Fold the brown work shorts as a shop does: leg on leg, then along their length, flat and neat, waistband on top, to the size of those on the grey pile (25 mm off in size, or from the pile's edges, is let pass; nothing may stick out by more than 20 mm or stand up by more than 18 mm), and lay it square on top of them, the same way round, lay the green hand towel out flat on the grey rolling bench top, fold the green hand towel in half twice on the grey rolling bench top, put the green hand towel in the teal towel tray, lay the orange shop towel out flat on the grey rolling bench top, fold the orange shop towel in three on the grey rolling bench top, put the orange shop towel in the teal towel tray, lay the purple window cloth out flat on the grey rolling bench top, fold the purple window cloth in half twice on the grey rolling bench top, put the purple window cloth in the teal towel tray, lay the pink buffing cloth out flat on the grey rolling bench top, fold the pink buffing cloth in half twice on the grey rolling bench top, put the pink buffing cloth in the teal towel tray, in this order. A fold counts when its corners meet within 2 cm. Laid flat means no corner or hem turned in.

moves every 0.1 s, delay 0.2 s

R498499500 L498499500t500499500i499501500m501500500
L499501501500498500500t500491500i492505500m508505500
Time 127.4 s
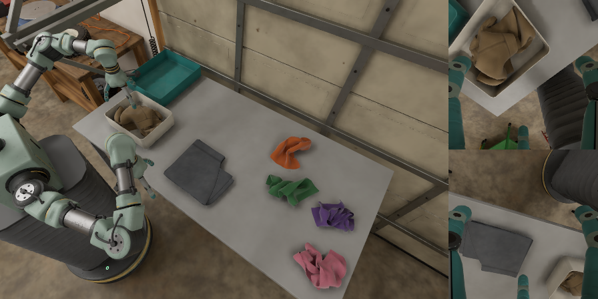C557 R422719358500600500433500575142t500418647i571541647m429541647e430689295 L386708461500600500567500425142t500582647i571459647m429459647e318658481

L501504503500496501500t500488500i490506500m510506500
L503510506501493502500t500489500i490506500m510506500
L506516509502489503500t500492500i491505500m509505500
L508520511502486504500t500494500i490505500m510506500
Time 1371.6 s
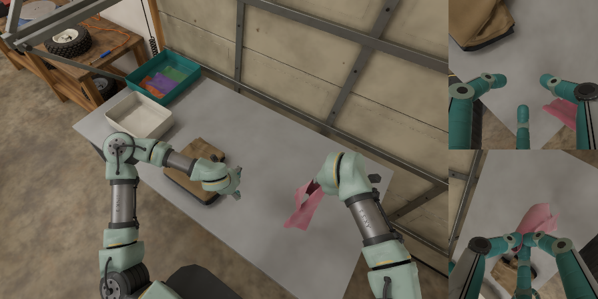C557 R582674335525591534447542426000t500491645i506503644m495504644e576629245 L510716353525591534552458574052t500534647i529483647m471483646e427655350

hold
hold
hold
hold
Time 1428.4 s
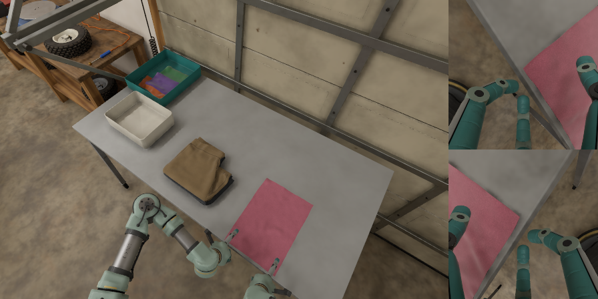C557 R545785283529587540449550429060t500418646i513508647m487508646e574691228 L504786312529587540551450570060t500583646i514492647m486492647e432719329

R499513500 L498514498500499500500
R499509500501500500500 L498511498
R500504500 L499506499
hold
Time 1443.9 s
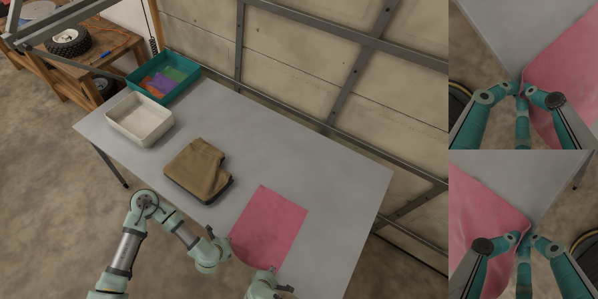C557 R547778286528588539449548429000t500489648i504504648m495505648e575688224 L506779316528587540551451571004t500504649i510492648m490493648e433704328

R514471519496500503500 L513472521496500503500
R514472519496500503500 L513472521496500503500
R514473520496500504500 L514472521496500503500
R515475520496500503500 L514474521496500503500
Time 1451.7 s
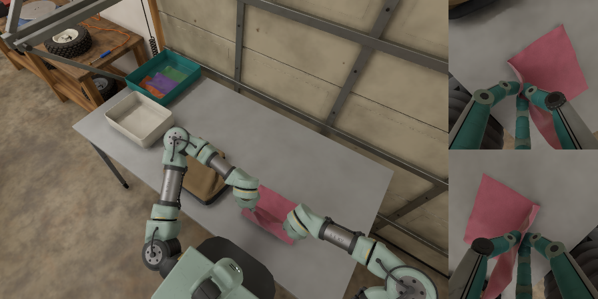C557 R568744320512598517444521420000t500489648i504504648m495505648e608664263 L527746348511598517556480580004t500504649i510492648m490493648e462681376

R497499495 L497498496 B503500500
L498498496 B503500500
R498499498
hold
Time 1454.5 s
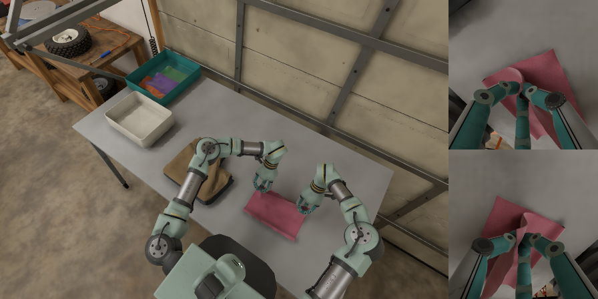C557 R589770349483595473448468421000t500489648i504503648m495504648e603694297 L545770376483595474552531579004t500505649i510492648m490493648e486702378

R501507502499500501500 L501505501
hold
hold
hold
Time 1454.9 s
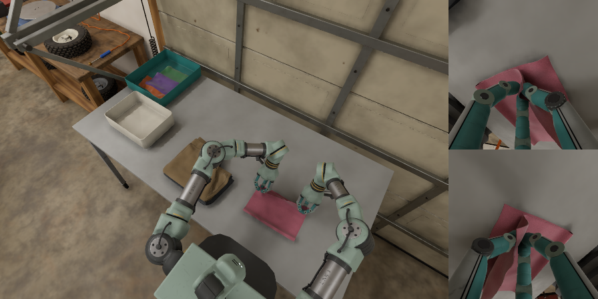C557 R590774351481594471449466421000t500489648i504503648m495504648e601698300 L546774377481594472552534579004t500505649i510492648m490493648e489704377

R498495496501500499500 L496495496501500499500
R496490493502500498500 L493491493502500498500
R493484488504500497500 L490484488504500497500
R489479484506500496500 L489480484505500497500
R486476481507500496500 L487477481506500496500
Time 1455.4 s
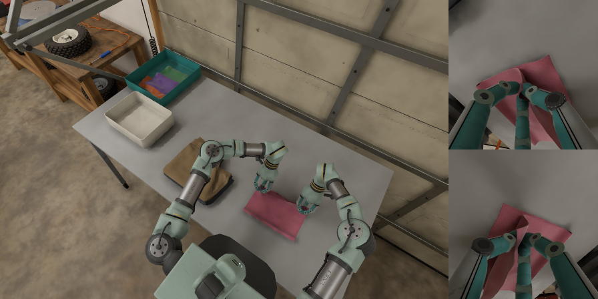C557 R589772350482595473448467421000t500489648i504503648m495504648e603695297 L544772376483595473552532579004t500505649i510492648m490493648e485703379

R485475480507500496500 L485476479506499496500
R485474478507500495500 L484475478507499495500
R485473477507500495500 L484475478507500495500
R485472477507500495500 L484474479507500495500
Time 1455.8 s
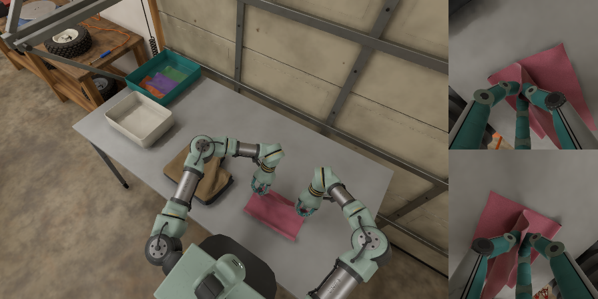C557 R585764344487597481447477418000t500489648i504503648m495504648e608685287 L540764369487597481553523582004t500505649i510492648m490493648e476696380

R485473477507500496500e503475477 L485473479506500496500
R486473477506500496500 L486474479506500496500
R486473477506500496500 L486476479507500496500
R486474477507500495500 L484478478507500495500
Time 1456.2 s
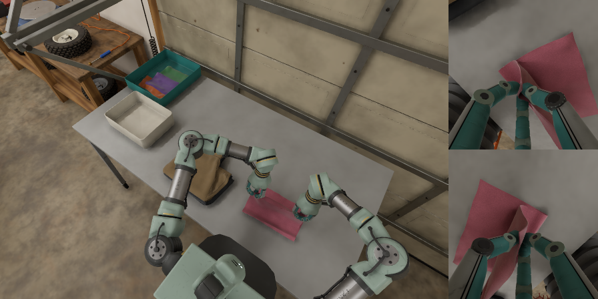C557 R580755336494599490446488417000t500489648i504503648m495504648e610675278 L535755362493599490554512583004t500505649i510492648m490493648e469690380

R485477477508500495500 L483479478507500495500
R486481480507500496500 L485482480507500496500
R488485483505500497500 L487486483506500497500
R489488486505500497500 L489489485505500497500
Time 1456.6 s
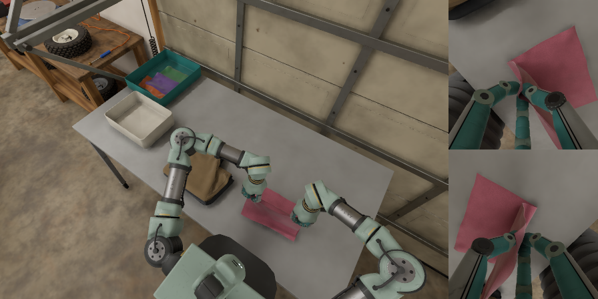C557 R576747329499600498446498416000t500489648i504503648m495504648e610669271 L530748356499600498554502584004t500505649i510492648m490493648e464686379

R490491486505500496500 L490491486504500497500
R490495486504500497500 L491494487504500497500
R490499485503500498500 L491498487504500497500
R491503487503500498500 L492502488
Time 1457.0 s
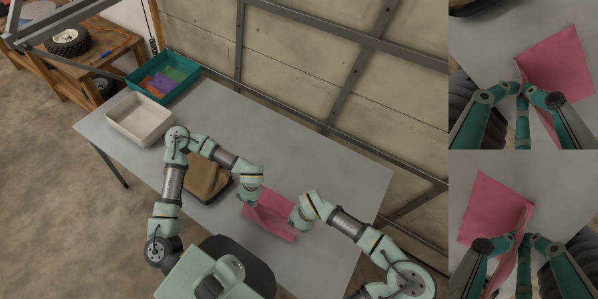C557 R571742323504600506446508416000t500489648i504504648m495504648e610664265 L526744350504600506554493584004t500505649i510492648m490493648e461681378

R493505489 L494504490502500499500
R494505492501500499500 L495505493
R496504495 L496504495501500499500
R497501497501500500500
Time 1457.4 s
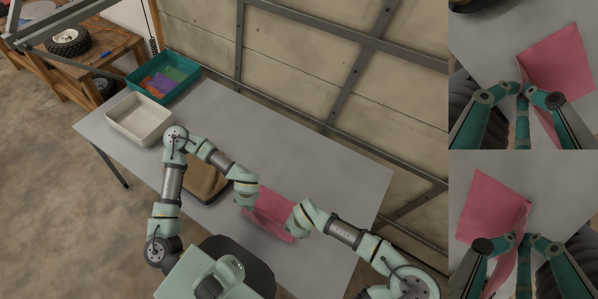C557 R569743319506599510446511417000t500489648i504504648m495504648e610664263 L524745346506599509554489583004t500505649i510492648m490493648e461682378

hold
hold
R500499499
hold
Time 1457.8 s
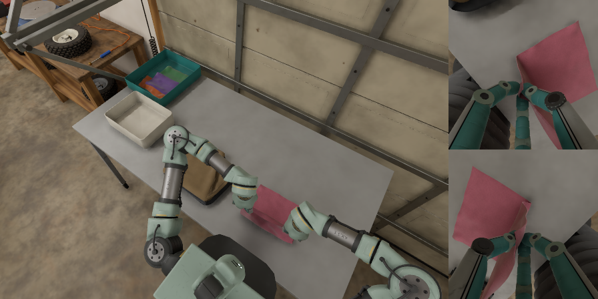C557 R568744318506599510446512417000t500489648i504504648m495504648e610664263 L523746345507599510554488583004t500505649i510492648m490493648e461682378

hold
hold
hold
hold
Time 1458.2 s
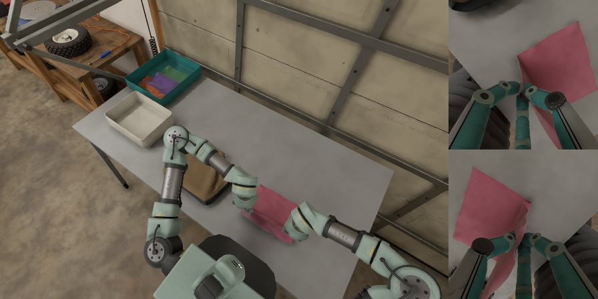C557 R568744318506599510446512417000t500489648i504504648m495504648e610664263 L523746345507599510554488583004t500505649i510492648m490493648e461682378

hold
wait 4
R501499501499500500500 L501499500499500501500
R503500503498500501500 L503500503498500502500
R506501506497500502500 L506502506497500503500
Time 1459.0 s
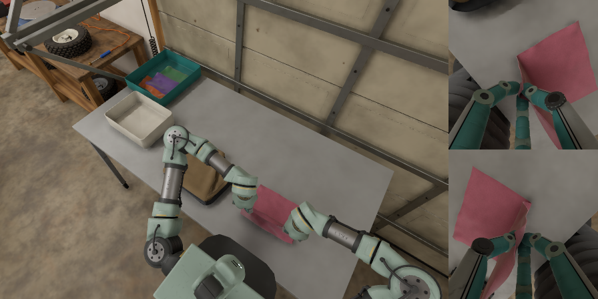C557 R568744318506599510446512417000t500489648i504504648m495504648e610664263 L523746345507599510554488583004t500505649i510492648m490493648e461682378

R508503509496500503500 L508504509497501503500
R509505512495500503500 L509506511496501503500
R508507513494500503500 L510507512495500503500
R509509515494500504500 L511510514494500504500
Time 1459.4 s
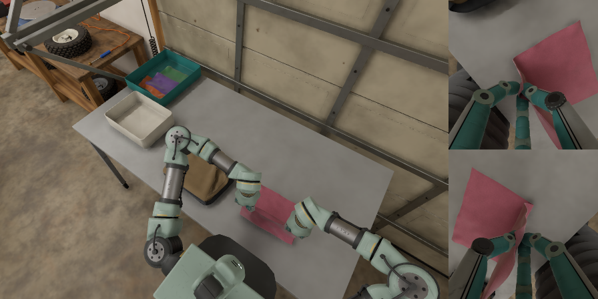C557 R571746321503600505445506416000t500489648i504504648m495504648e611667266 L526747348503600505555494583004t500505649i510492648m490493648e463684379

R510512517494500504500 L512513516494500504500
R512515518493500505500 L513516518494500505500
R513518519493500504500 L512517519493500505500
R513519518494500504500 L512517519493500504500
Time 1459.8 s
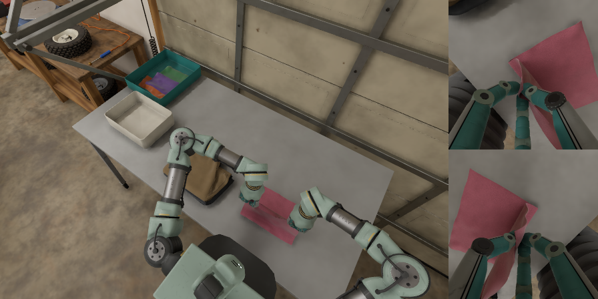C557 R574749326499600498445497416000t500489648i504503648m495504648e611670270 L529751353498600498555502583004t500505649i510492648m490493648e465687380

R512520516494500504500 L511518518494500504500
R511520516494500504500 L512518517495500504500
R510519517494500504500 L512519516494500504500
R511518518494500504500 L512518516494500504500
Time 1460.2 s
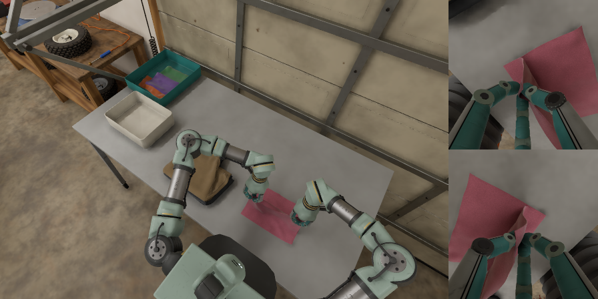C557 R578757333493599489446487417000t500489648i504503648m495504648e611677277 L534758360492599489555513583004t500505649i510492648m490493648e469692381

R511518517494500504500 L511519517494500504500
R511519517494500505500 L510518516494500504500
R511520516494500505500 L510518515494500504500
R510520515494500504500 L510517514494500504500
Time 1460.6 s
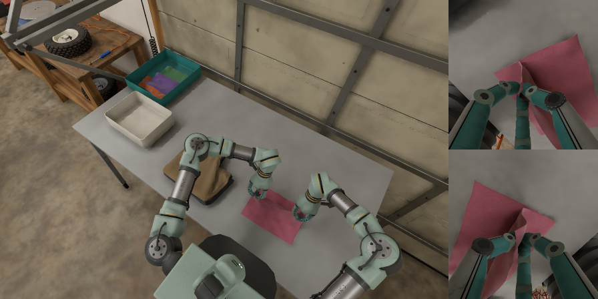C557 R583765340487597480447476419000t500489648i504503648m495504648e608686287 L539766367486597480553524581004t500505649i510492648m490493648e477698380

R509519513495500503500 L510516513495500503500
R507515510496500502500 L507513511496500502500
R505510507497500502500 L505509508497500502500
R502504504 L502504504
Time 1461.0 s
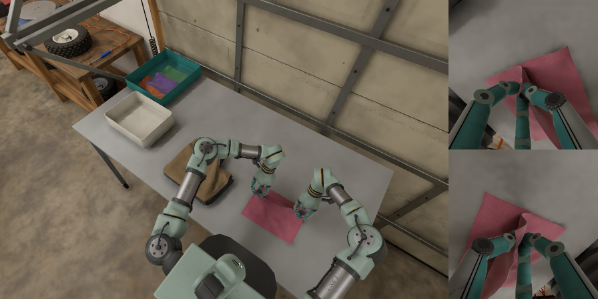C557 R586772346482595473448467421000t500489648i504503648m495504648e605694294 L542773372482595473552532579004t500505649i510492648m490493648e483703379

hold
hold
hold
hold
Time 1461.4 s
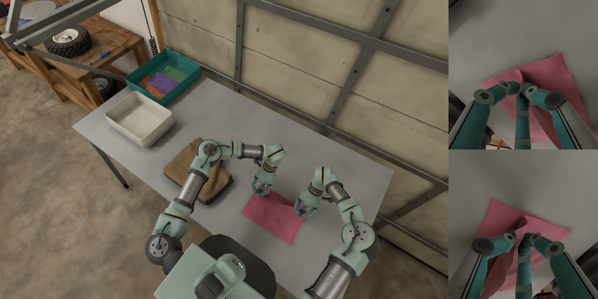C557 R587774347481594471449466421000t500489648i504503648m495504648e604696296 L543774374481594472552534578004t500505649i510492648m490493648e485704379

R501500500 L500500501
R503501501 L501501502499500500500
R504503502499500500500 L503502504
R505504503 L504503505498500501500
R505506504498500501500 L504505506
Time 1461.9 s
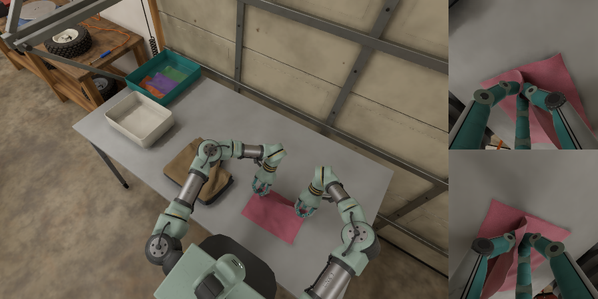C557 R588774347481594471449466421000t500489648i504503648m495504648e603696297 L543774374481594471552534578004t500505649i510492648m490493648e486705378

R505507504 L504506506498499501500
R504507505498500501500 L505507507
R504506505 L505507507499500501500
R505505505499500500500 L504506507499500501500
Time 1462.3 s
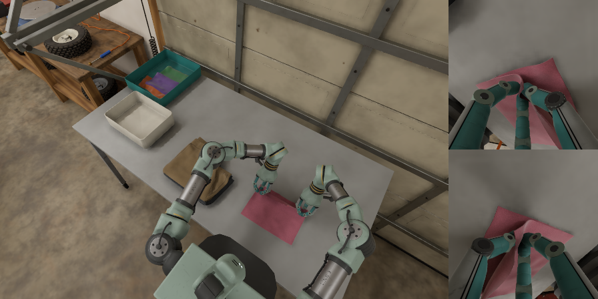C557 R590776349480593469449463422000t500489648i504503648m495504648e602699299 L545776376480593470551537578004t500505649i510492648m490493648e489706377

R505505504499500500500 L503505506
R504504504 L502504505499500500500
R503503503e494515508 L501503502
R502501501500500500500 L500501500
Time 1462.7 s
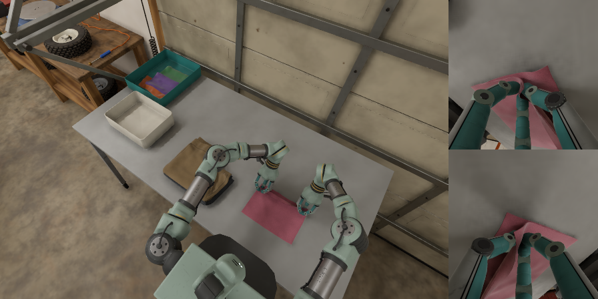C557 R592779352480592468449462423000t500489648i504503648m495504648e598703303 L547779380479592468550539577004t500505649i510492648m490493648e494709375

hold
L499499499
hold
hold
